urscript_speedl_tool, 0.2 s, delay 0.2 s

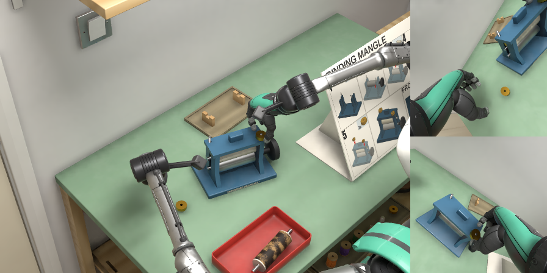R 140 1014 1049, -1 100 0, -56 0 83, 21, tips 14 21 125, 15 71 126, 6 43 74, -10 40 66, -21 39 60. L -104 1065 909, 0 100 0, 14 0 -99, 56, tips 15 -11 124, 21 -82 126, 4 -82 125, -13 -83 121, -28 -85 109. Base. Camera 1967, 0 70 71, 100 -1 0

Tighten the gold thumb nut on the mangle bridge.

speedl(in_tool([0.002, 0.003, 0.000, 0.00, -0.01, -0.35]), a=5) # right
rq_move(240) # right
set_thumb([0.000, 0.000, 0.000]) # right
set_index([0.000, 0.000, 0.000]) # right
set_middle([0.000, 0.000, 0.000]) # right
set_ring([0.000, 0.000, 0.000]) # right
set_little([0.000, 0.000, 0.000]) # right
speedl(in_tool([0.000, 0.000, 0.000, 0.00, 0.00, 0.00]), a=5) # left
rq_move(106) # left
set_thumb([0.000, 0.000, 0.000]) # left
set_index([0.000, 0.000, 0.000]) # left
set_middle([0.000, 0.000, 0.000]) # left
set_ring([0.000, 0.000, 0.000]) # left
set_little([0.000, 0.000, 0.000]) # left
set_base([0.000, 0.000, 0.00])
